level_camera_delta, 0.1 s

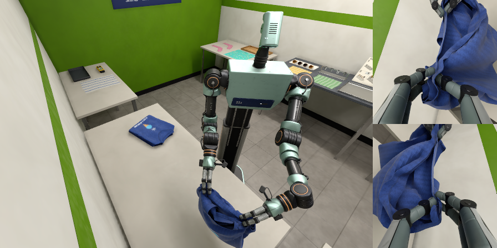R 89 713 362, -12 45 -89, -26 -88 -41, 0, tips 0 -4 142, 12 9 146, -12 9 146. L 221 713 245, -91 35 -24, 23 87 43, 0, tips 0 7 143, 12 -7 145, -12 -8 146. Base. Camera 1895, 0 67 75, 100 0 0

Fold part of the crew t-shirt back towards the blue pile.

R498499502499503501500t500506498i500493497m500491496 L495499498498501501500t500491496i500508497m500509496 B500500500
